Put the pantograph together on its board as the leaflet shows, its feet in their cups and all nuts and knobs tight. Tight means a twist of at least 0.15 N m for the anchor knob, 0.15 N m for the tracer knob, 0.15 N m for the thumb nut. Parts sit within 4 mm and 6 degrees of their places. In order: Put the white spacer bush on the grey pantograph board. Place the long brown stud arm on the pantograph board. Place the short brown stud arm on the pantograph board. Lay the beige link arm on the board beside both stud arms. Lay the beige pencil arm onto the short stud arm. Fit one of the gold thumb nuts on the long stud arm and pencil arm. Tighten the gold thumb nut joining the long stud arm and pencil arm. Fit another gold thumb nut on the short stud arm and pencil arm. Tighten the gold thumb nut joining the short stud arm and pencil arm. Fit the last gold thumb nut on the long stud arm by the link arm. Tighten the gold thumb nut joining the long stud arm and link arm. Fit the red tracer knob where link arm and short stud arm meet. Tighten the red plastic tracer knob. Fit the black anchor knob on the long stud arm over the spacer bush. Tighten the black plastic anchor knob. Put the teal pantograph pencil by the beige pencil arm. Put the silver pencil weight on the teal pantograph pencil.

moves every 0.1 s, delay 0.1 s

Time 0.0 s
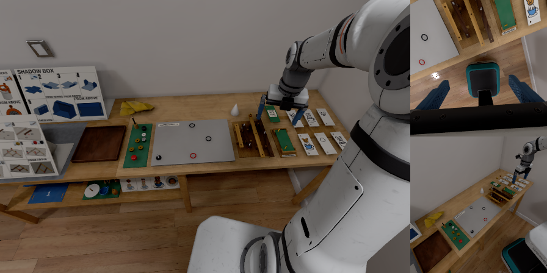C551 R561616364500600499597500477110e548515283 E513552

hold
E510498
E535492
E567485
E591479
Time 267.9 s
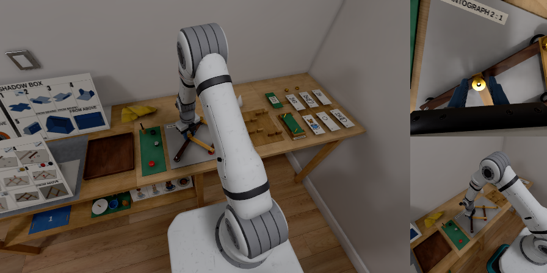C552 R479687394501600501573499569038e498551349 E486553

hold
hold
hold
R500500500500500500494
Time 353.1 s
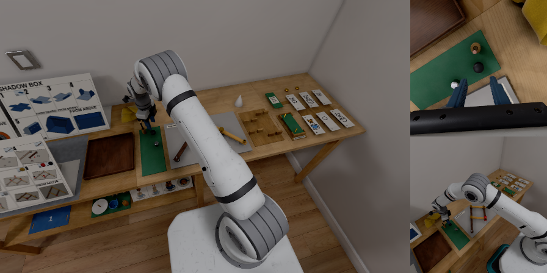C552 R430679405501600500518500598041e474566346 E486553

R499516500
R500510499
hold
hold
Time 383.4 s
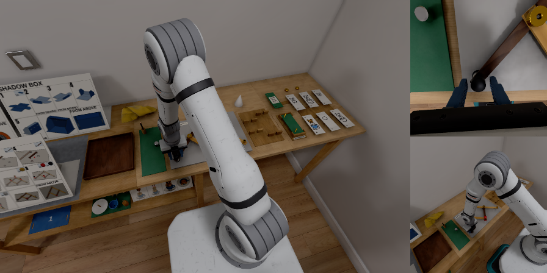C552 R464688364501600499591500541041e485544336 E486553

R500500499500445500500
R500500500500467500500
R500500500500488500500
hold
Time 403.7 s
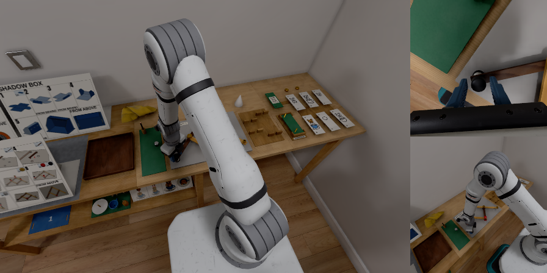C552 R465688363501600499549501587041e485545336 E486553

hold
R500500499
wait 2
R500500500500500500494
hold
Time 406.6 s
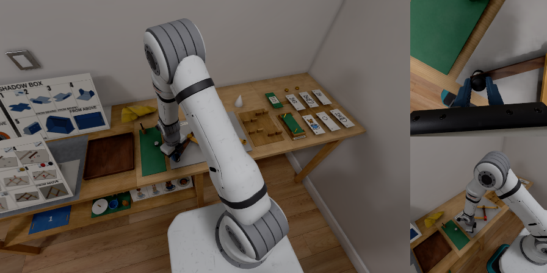C552 R465688363501600499561500579026e485544336 E486553

hold
hold
hold
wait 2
R500500500500498500500
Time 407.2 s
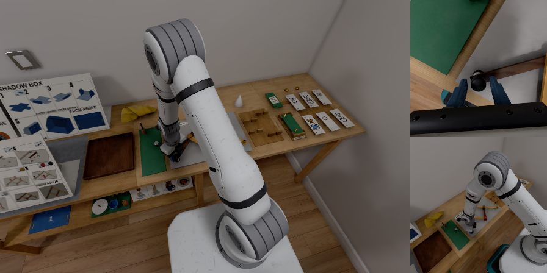C552 R465688363501600499561500579041e485544336 E486553

hold
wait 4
R500499499500500500494
hold
hold
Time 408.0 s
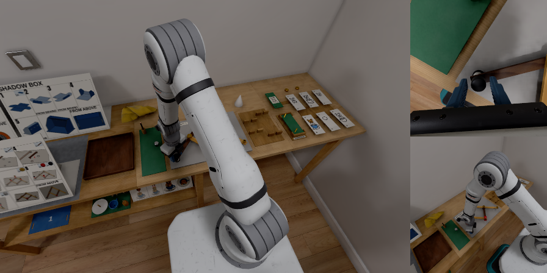C552 R465688363501600499560500580041e485544336 E486553

hold
hold
hold
hold
R500500500500500500494
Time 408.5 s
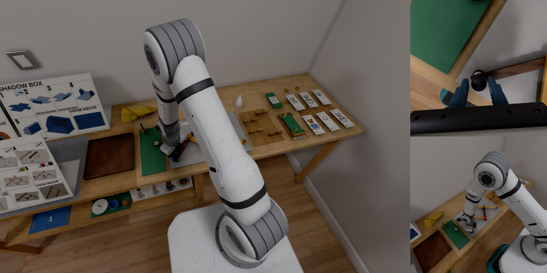C552 R465688363501600499560500580035e485544336 E486553

hold
R500500500500500500494
hold
R500500500500500500494
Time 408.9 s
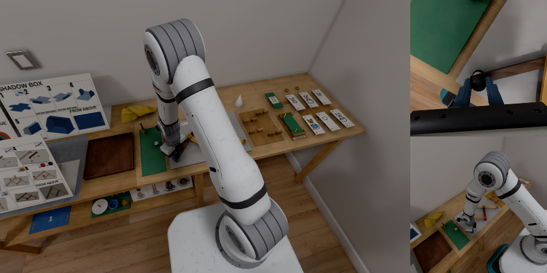C552 R465688363501600499560500580026e485544336 E486553

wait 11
R500500500500501500500
R500500500500505500500
R500500500500509500500
R500500500500510500500
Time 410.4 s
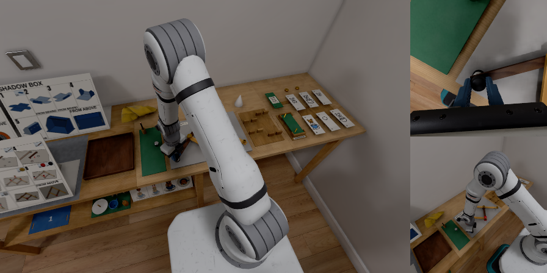C552 R465688363501600499562500579026e485544336 E486553

R500500500500508500500
R500500500500506500500
R500500500500505500500
R500500500500504500500
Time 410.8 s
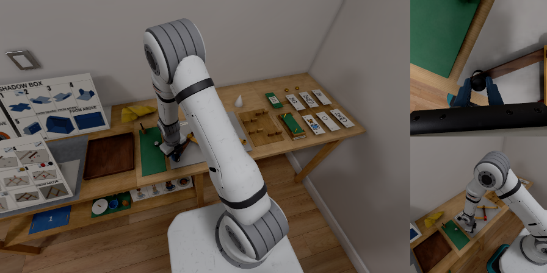C552 R465688363501600499570500571026e485544336 E486553

R500500500500504500500
R500500500500505500500
R500500500500505500500
R500500500500504500500
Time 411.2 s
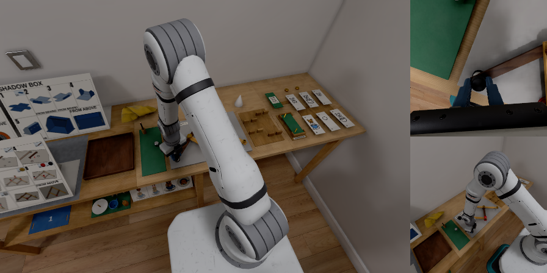C552 R465688363501600499574500567026e485544336 E486553

R500500500500499500500
hold
hold
hold
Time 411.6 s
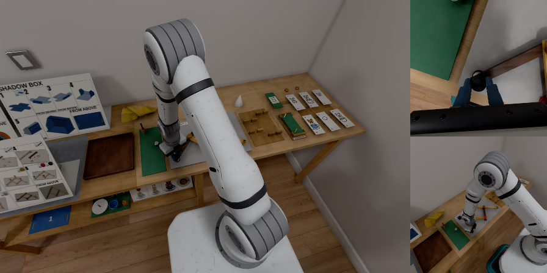C552 R465688363501600499575500566026e485544336 E486553

hold
R500500500500499500515
hold
hold
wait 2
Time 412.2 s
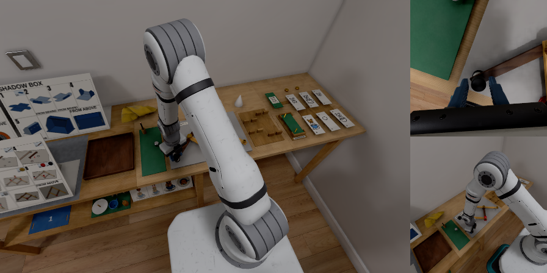C552 R465688363501600499574500567040e485544336 E486553

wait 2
R500496500
R500491500
R500485499
R500479500
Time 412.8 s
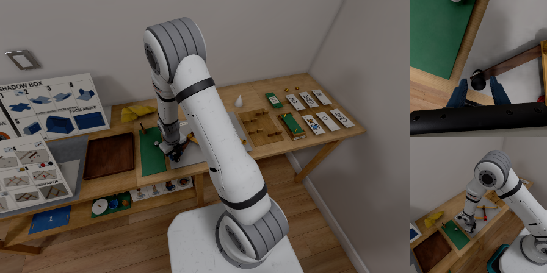C552 R465686363501600499574500567041e486543335 E486553

R496473504
R491471509500501500500
R483477515500503500500
R477486520500506500500
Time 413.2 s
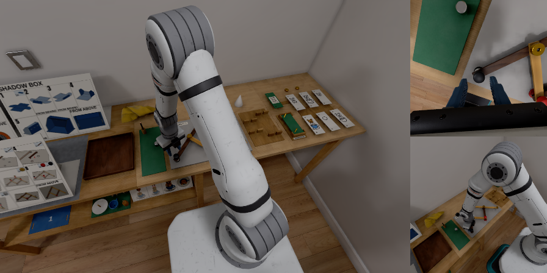C552 R463676365501600499574500567041e489537330 E486553

R473492524500508500500
R472494525500509500494
R472494524500509500500
R472494524500509500500
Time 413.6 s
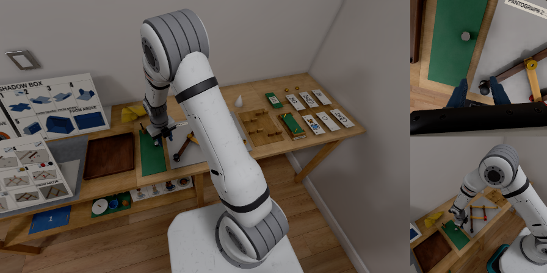C552 R452671375501600499581500558041e486540331 E486553

R472494524500509500494
R472494524500510500500
R473493524501510500494
R473494524501509500500
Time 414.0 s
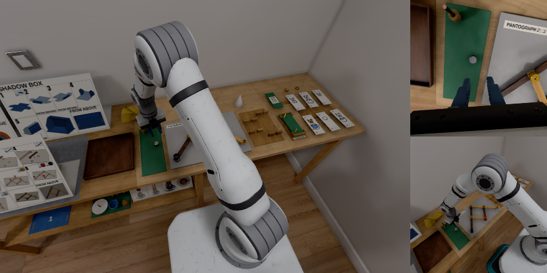C552 R440668385501600499589500547030e481546334 E486553

R473494524500509501500
R473494525500509501500
R473495525501509500500
R472496524501509500500
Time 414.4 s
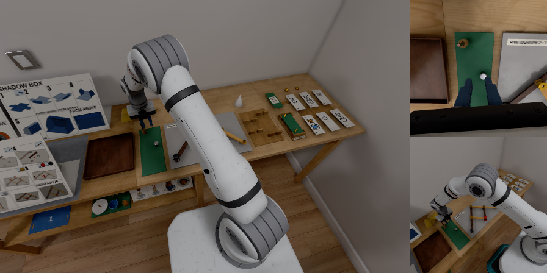C552 R428666396501600499594500534024e476553338 E486553

R473501523500506500500
R477507521500503500500
R486515513
R494518505
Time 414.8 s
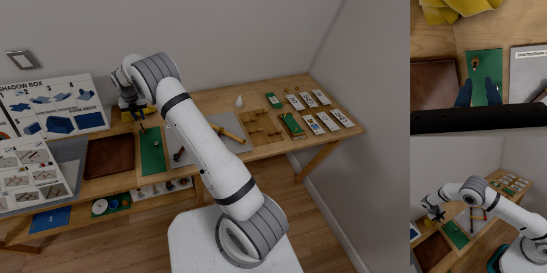C552 R417666405501600499597499525024e470566343 E486553

R499515501
R500509501
R500504500
hold
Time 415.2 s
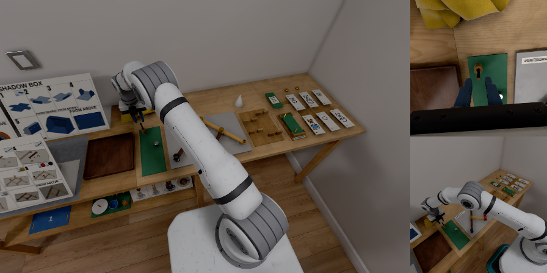C552 R415672407501600499597499525024e469571345 E486553

hold
hold
R500502500
R500505500
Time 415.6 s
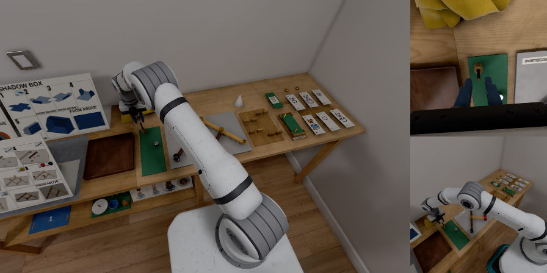C552 R415673407501600499597499525024e469571345 E486553

R500508499
R500511499
R500512500
R500511500
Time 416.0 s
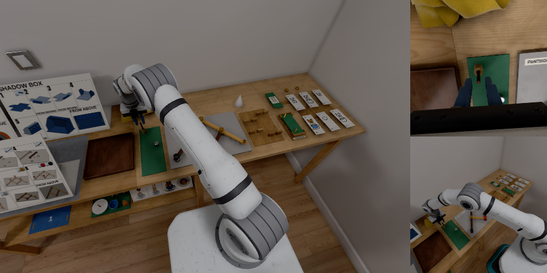C552 R415677407501600499597499525024e468573346 E486553

R500509500
R500506500
R500502500
hold
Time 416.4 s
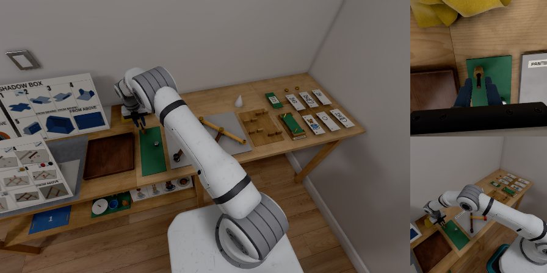C552 R415680407501600499597499525024e467575347 E486553

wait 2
R500500500500500500494
hold
R500499500500500500494
R500499500500500500494
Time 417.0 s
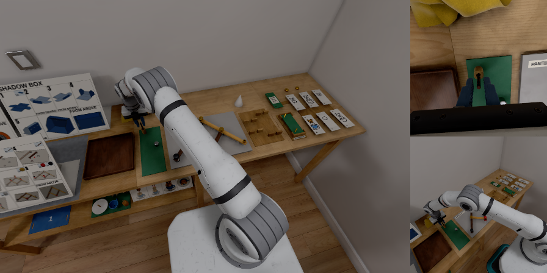C552 R415680407501600499597499525017e467575347 E486553

hold
R501500499500500500496
hold
R500500500500500500497
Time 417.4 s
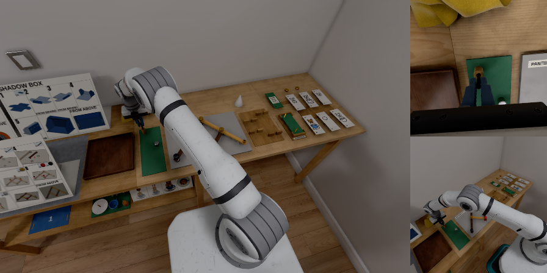C552 R415680407501600499597499525006e467575346 E486553

hold
hold
R500500499500500500504
hold
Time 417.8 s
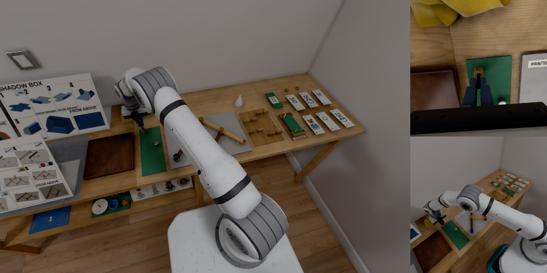C552 R415680407501600499597499525006e467575347 E486553

R500500500
hold
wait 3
R500498500
R500496499
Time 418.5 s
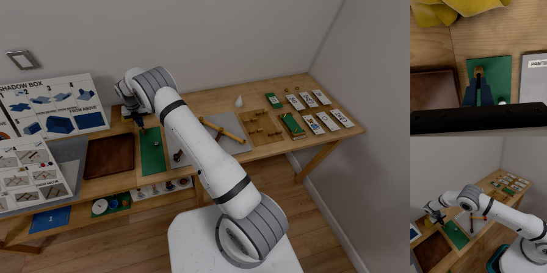C552 R415680407501600499597499525006e467575347 E486553

R500492499
R500489499
R500486500
R500484500
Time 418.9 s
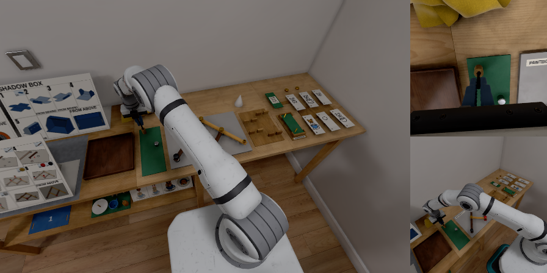C552 R415677407501600499597499525006e468573346 E486553

R500482500
R501482500
R501485499
R500488500
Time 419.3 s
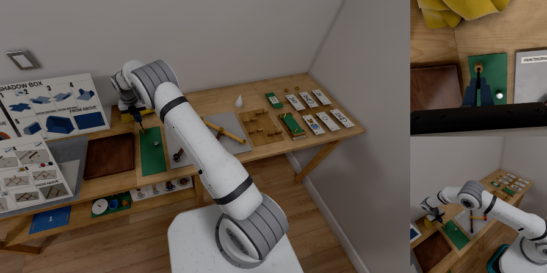C552 R415670407501600499597499525006e469569345 E486553

R500484500
R502479500
R513477498
R525480496
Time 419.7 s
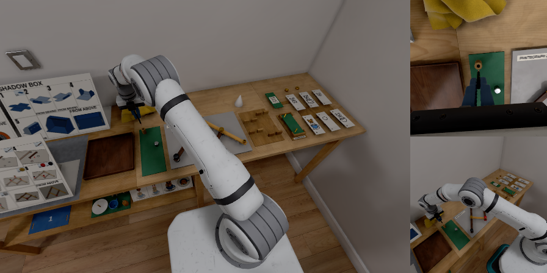C552 R416663406501600499597499525006e470565343 E486553

R534488495
R538496494
R539500494
R539500494
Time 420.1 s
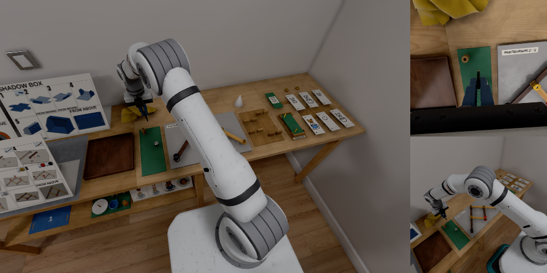C552 R428658405501600499597500525006e478554341 E486553

R539499494
R539499493
R540499493
R540499494
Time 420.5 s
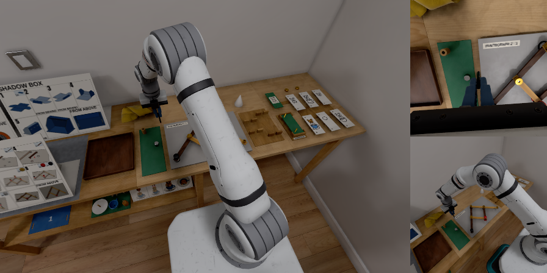C552 R445658402501600499597500525006e487546339 E486553

R539499494500500500500
R539500494
R540500493
R540500494
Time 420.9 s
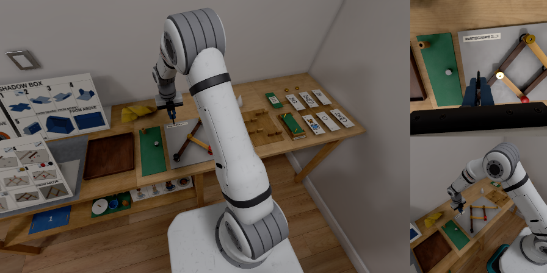C552 R462658400500600499597500525006e496540337 E486553

R539500494
R539500494
R539499494
R539499493
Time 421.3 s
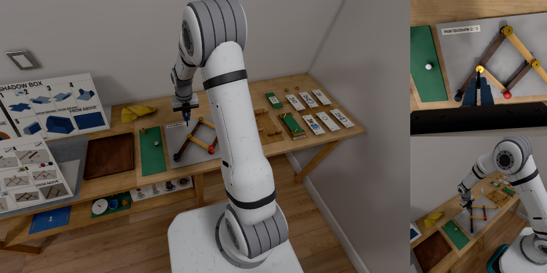C552 R479658397500600499597500525006e504535336 E486553

R540500493
R540500494
R540500494
R539500494
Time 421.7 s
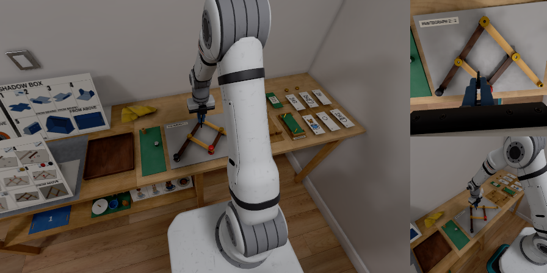C552 R496658394500600499597500525006e513532334 E486553

R539500494
R539500494
R540500495
R540499494
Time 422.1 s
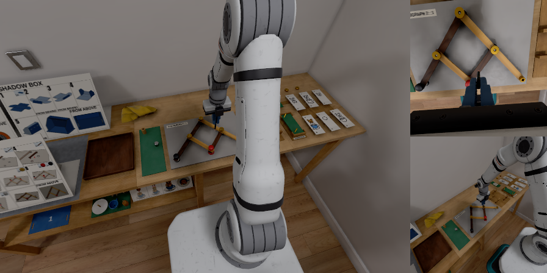C552 R513658392500600499597500525006e521530333 E486553

R539499494
R539499493
R539499493
R539500493
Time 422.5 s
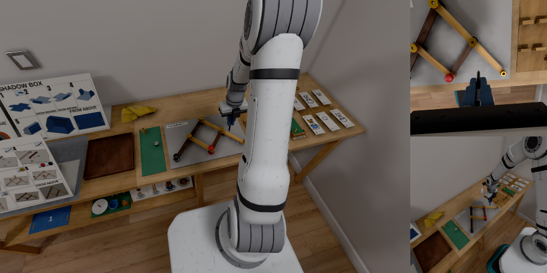C552 R530658389500600499597500525006e529528331 E486553

R538503494
R535507495
R523514497
R510518498
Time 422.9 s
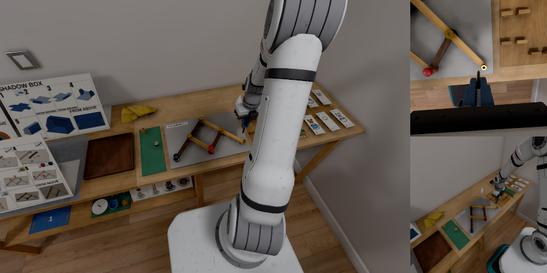C552 R546659387500600499597500525006e537529331 E486553

R502515499
R500510500
hold
hold
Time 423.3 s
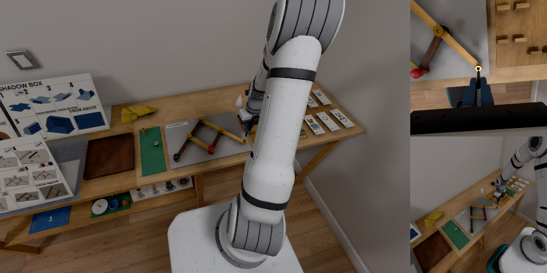C552 R548665386501600499597500525006e539532335 E486553

hold
hold
R500502500
R500504499
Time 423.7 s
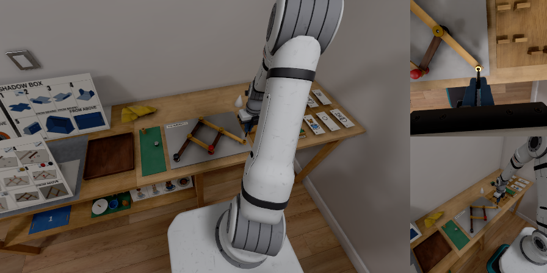C552 R548666387501600499597500525006e539532335 E486553

R500507499
R500508499
R500509500
R500509500
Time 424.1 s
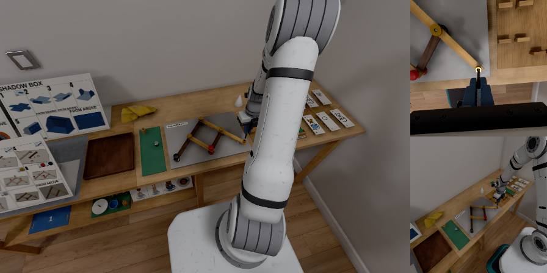C552 R548669386501600499597500525006e540533337 E486553

R500507500
R500504500
hold
hold
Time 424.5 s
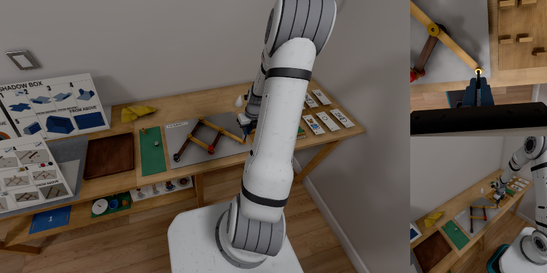C552 R548671386501600499597500525006e540535339 E486553

hold
R500500500
R499502500
R499503500
R500504500
R500504500
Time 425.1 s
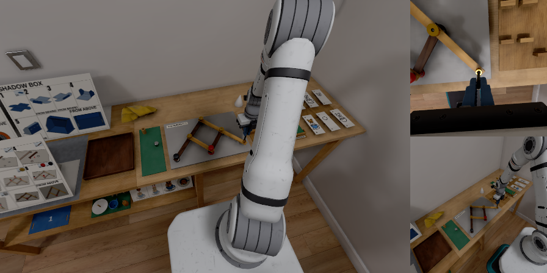C552 R548672386501600499597500525006e540535339 E486553

R500505500
R500505500
R500498500
hold
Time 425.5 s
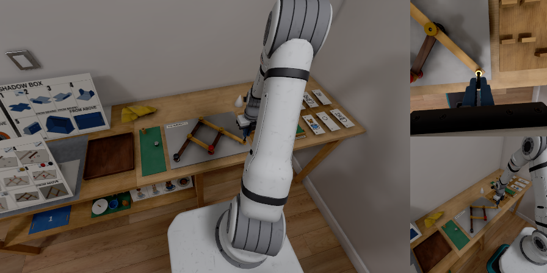C552 R548674386501600499597500525006e540537341 E486553

hold
hold
hold
hold
